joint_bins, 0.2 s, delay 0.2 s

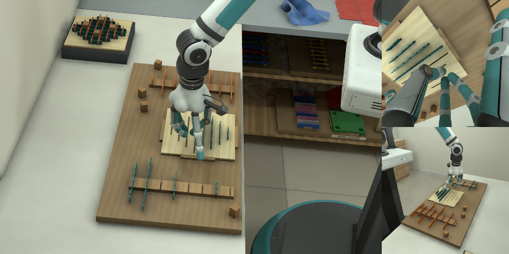R joints -30 41 102 0 39 19, 524 264 91, -2 -2 -100, 98 19 -2, 7, tips 0 -11 146, 110 -36 132, 8 9 147, -7 9 147, -108 -36 134. Torso joints 710. Camera 292 1443 1068, 15 -77 -63, -97 -25 7

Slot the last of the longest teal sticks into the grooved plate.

119 144 98 128 143 137 11 128 128 128 128 128 128 128 128 128 128 128 128 128 128 128 128
